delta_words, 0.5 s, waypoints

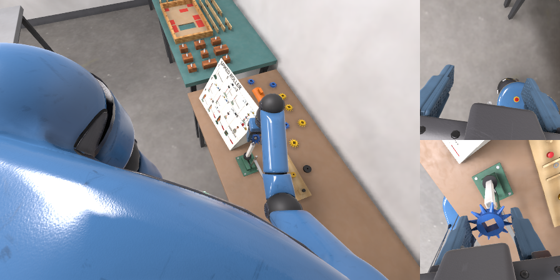R 199 702 368, 0 100 0, 100 0 6, 56. L -365 691 333, 8 91 41, 98 0 -19, 94. Base. Camera 1747, 0 89 45, 100 0 0

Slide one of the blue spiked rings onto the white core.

R right 1 down 33 near 1 tipaway 0 close 6 L right 0 B500500500
